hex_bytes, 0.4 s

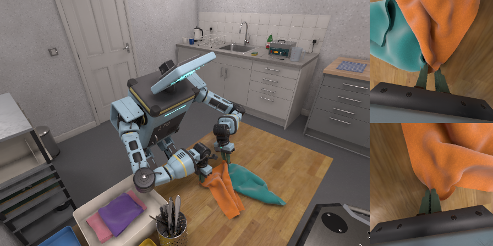R 57 879 771, 1 100 -1, 65 -1 -76, 2. L 212 851 889, 18 97 -15, -72 24 65, 18. Base. Camera 1651, -2 54 84, 100 4 0

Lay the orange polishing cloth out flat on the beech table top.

7FE8007FC800800800FFF80082E8048088057FFDD8800800800
